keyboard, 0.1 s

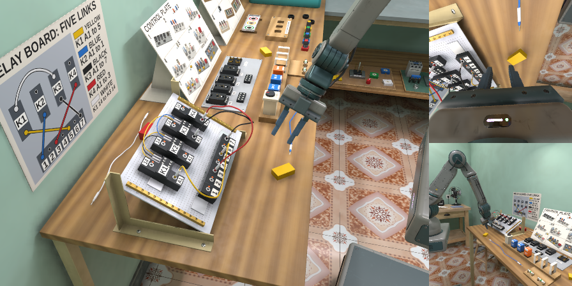R 174 610 767, -46 84 -28, 86 34 -38, 36. Base. Camera 708, -1 64 77, 100 1 0

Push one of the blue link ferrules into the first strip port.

> d9 f5 w16 k6 l2
